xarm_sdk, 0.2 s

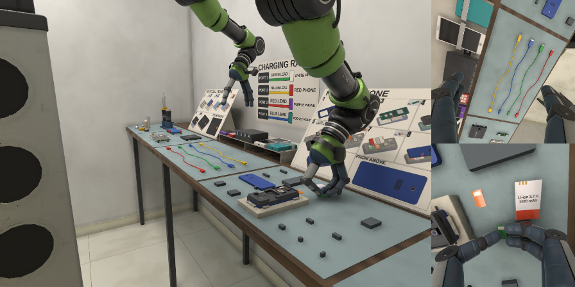R 476 -201 7, -5 2 -100, 91 -41 -5, 6, tips 0 -12 129, 12 11 131, -12 11 131. L 637 237 217, -10 0 -99, -99 0 10, 126, tips 0 75 145, 12 -74 147, -12 -74 147. Base. Camera -132 -477 280, 66 72 -21, 74 -68 -2
right.set_servo_cartesian([476.3, -201.1, 7.0, -176.9, -0.1, 65.5])
right.set_gripper_position(37)
right.move_thumb(0.0, -11.9, 129.4)
right.move_index(11.5, 10.7, 130.8)
right.move_middle(-11.5, 10.7, 130.6)
left.set_servo_cartesian([637.0, 237.0, 217.3, 174.2, 0.0, -90.0])
left.set_gripper_position(850)
left.move_thumb(0.0, 75.2, 145.4)
left.move_index(11.5, -74.1, 146.5)
left.move_middle(-11.5, -74.1, 146.5)
base.move(0.0, 0.0, 0.0)

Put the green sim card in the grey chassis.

right.set_servo_cartesian([474.6, -201.0, 27.0, -177.5, 0.0, 66.2])
right.set_gripper_position(0)
right.move_thumb(0.0, -7.8, 127.3)
right.move_index(11.5, 7.7, 129.4)
right.move_middle(-11.5, 7.7, 128.8)
left.set_servo_cartesian([636.8, 237.1, 217.4, 174.2, -0.1, -90.0])
base.move(-0.2, 0.1, 0.0)
